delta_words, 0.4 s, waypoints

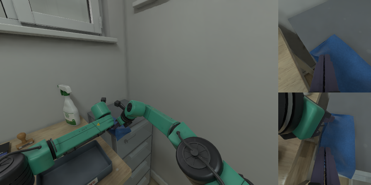R -137 395 508, -53 74 40, 60 0 80, 2. L -215 394 575, -19 69 70, 97 0 26, 1. Camera 1323, 0 34 94, 100 0 0

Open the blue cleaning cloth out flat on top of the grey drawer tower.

R right 0 close 2 L right 0 tipaway 0 close 1
